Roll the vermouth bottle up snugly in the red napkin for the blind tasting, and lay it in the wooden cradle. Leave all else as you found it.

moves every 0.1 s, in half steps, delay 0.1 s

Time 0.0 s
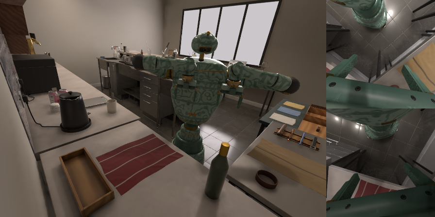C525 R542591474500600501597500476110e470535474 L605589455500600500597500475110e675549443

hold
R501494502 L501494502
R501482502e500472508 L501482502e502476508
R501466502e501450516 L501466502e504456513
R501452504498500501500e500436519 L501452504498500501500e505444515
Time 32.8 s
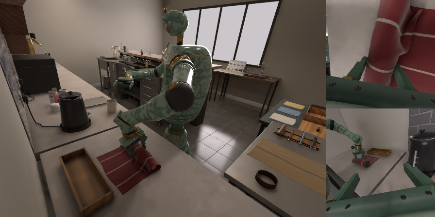C525 R431587510491521403400500509109e492575610 L478635396527593524431536438065e516544355

L494500495520500477510
L497500497512500486506
L498498499
hold
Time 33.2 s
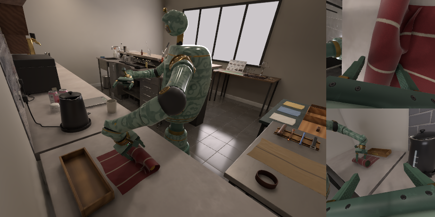C525 R431588510491521403400500509109e492575610 L477635395540584536437554444071e511547356

hold
L499496498499500502500
L497490497495500506503
L491468492489500512500
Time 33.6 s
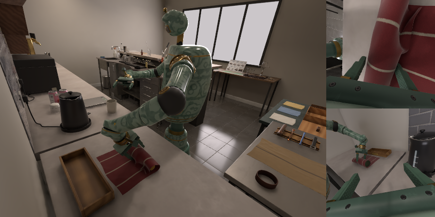C525 R431588510491521403400500509109e492575610 L476635395539585535436552443071e512546356

L486448488483502520497
L489448493482508524500
L494458500486516523494
L501476510491524519500
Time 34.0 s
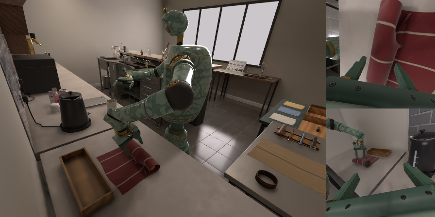C525 R431587510492521403400500509109e492575610 L474625393526594523427535441063e519540354

L508490519495530516494
L511496522496532514500
L511498522498532513494
L511498522498534515500
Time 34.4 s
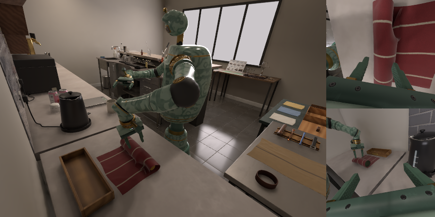C525 R431588510492521403400500509109e492575610 L476623398518598513411522460051e521539354

L511498522498534515494
L511498522498532513500
L508500520496530514500
L504512513495522512500
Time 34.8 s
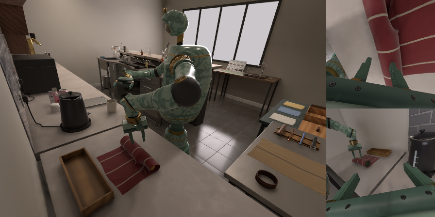C525 R431588510492521403400500509109e492575610 L477622402510599508403512481045e522538354

L499524504497510509500
L486522488494504508500
L471514473492502509500
L463510468494500508500
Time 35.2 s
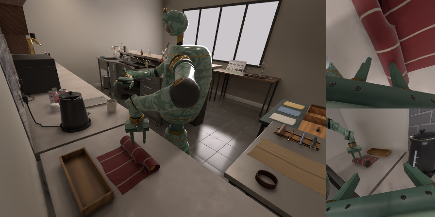C525 R431587510491521403400500509109e492575610 L476626401503600503401504489045e521540354

L459510462495498506500
L456508459
L455506457
L453504456498500501497
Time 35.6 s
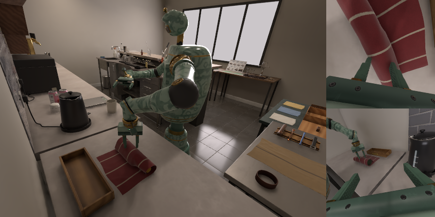C525 R431587510491521403400500509109e492575610 L465626392500600501401500488045e519540354

L453506456
L453508456500500500500
L455508455
L455510457
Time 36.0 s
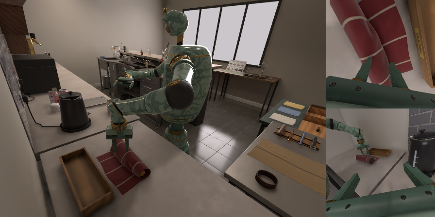C525 R431588510491521403400500509109e492575610 L456626384501600500401501488043e515542355

L458510459
L462506466
L471494475
L492476494
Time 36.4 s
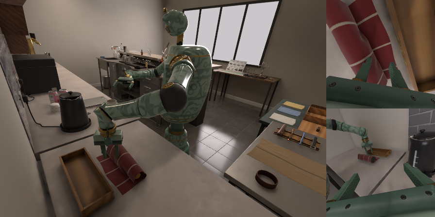C525 R431588510491521403400500509109e492575610 L448628376501600500401501488043e511544356

L517462516
L548468540
L568482559
L571490562
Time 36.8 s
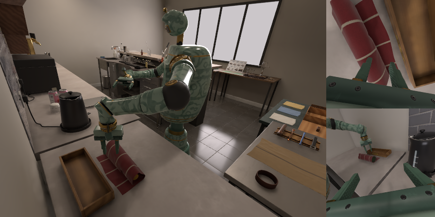C525 R431587510492521403400500509109e492575610 L456621383500600500401500488043e517540354

L561494555
L536498535
hold
L502500501
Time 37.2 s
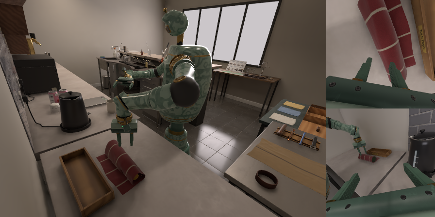C525 R431587510492521403400500509109e492575610 L464620391500600500401500488043e521538354

hold
hold
L498518499
L494536494
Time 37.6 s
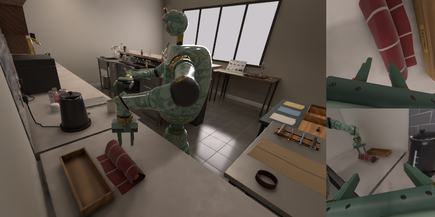C525 R431587510492521403400500509109e492575610 L464621391500600500401500488043e520539354

L488532487
L480520481
L473510475
L467508468
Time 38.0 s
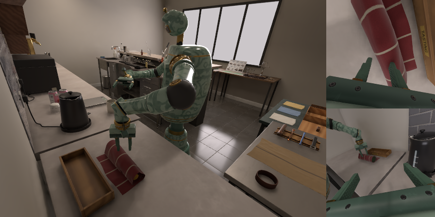C525 R431587510491521403400500509109e492575610 L460626387500600500401500488043e518541354

L461510462
L458510459e474504504
L458508459e475508506
L456504459e473508506
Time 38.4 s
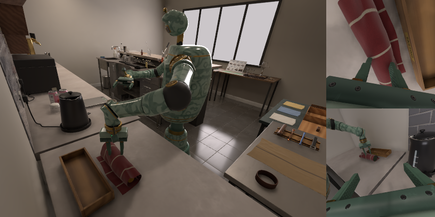C525 R431588510491521403400500509109e492575610 L451626380500600500401500488043e513543355

L461508462e477512507
L464508465e481512506
L472508469e481508506
L475506472499500502503
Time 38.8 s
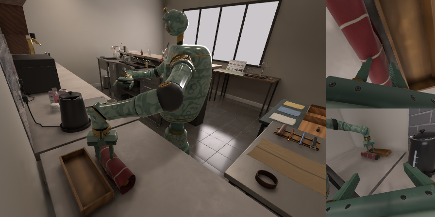C525 R431588510491521403400500509109e492575610 L443626372501600501401501488043e508544357

L478492477498500501500
L487478485496496499507
L497472497487488498500
L505474509479478494509
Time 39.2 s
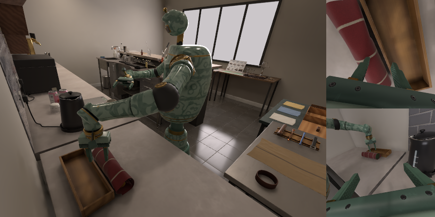C525 R431588510492521403400500509109e492575610 L439623368502600498401501485053e506544357

L509480514475474493500
L510484512475474493509
L510488512476474491500
L512492513476474491509
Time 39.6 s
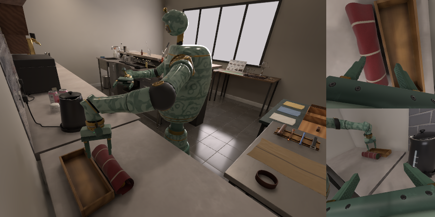C525 R431587510491521403400500509109e492575610 L441619371510597480407502464071e501545359

L513494515474474491500
L511498515474474491510
L510502514476474491500
L513504515476474491510
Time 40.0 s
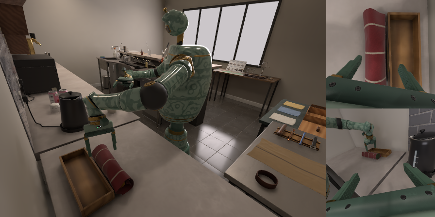C525 R431587510491521403400500509109e492575610 L444618374520592467414500448090e494546362

L513504515477474493500
L510504514477476493500
L507502508486486494500
hold
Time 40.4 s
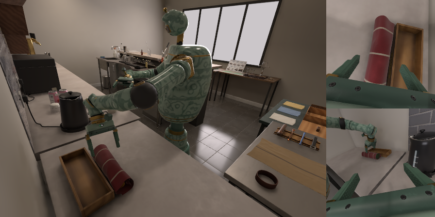C525 R431588510491521403400500509109e492575610 L446619377532584457425495434100e486547366

L502500501
hold
L502504501500500500486
L506520505
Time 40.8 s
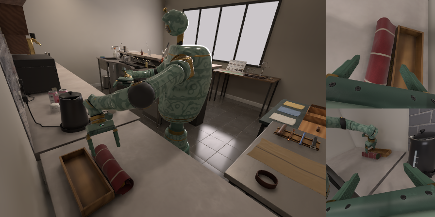C525 R431587510491521403400500509109e492575610 L446620377533584456425495434097e486548367

L510538505
L511548501
L509550495
L506548494
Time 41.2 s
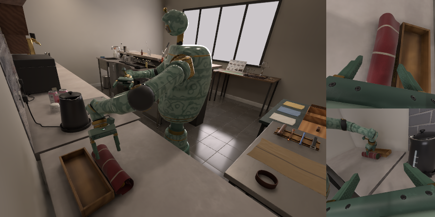C525 R431588510491521403400500509109e492575610 L448628378533584456425495434086e486552368

L504544493
L505530494
L503514495501500502460
L496506493501500502460
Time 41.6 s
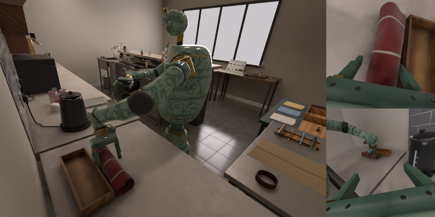C525 R431588510491521403400500509109e492575610 L449636376533584456425495434086e486556369

L491502492500500500460
L491500492500500500490
L496500495500500500490
L499500498500500500490
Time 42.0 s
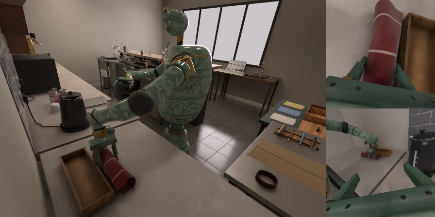C525 R431588510491521403400500509109e492575610 L447637375533584457425495433065e486556369

hold
hold
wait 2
L499476496498500499500
L494448494496500499500
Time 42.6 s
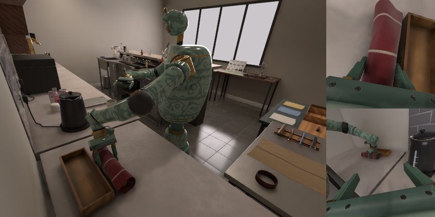C525 R431588510492521403400500509109e492575610 L447635375534583456425495434065e486555369

L484424495494500500500
L474406498494498500500
L463398495492498502500
L453400491493498504500
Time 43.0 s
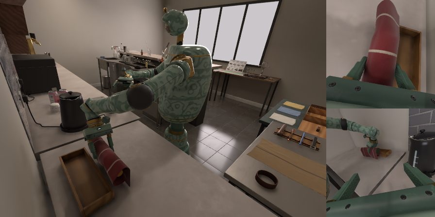C525 R431587510491521403400500509109e492575610 L442617373533582454426492433065e484547368

L445406485492498507500
L438416475490498509500
L430442457488500510500
L423470440487500512500
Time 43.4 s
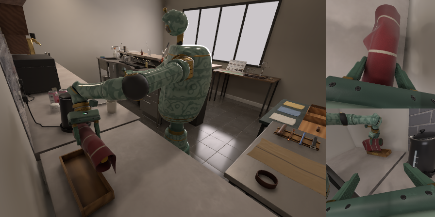C525 R431587510491521403400500509109e492575610 L428600367529581449428483433065e479541370

L422496432487500512500
L432518435487500512500
L456544459491502511500
L480562483494502508500
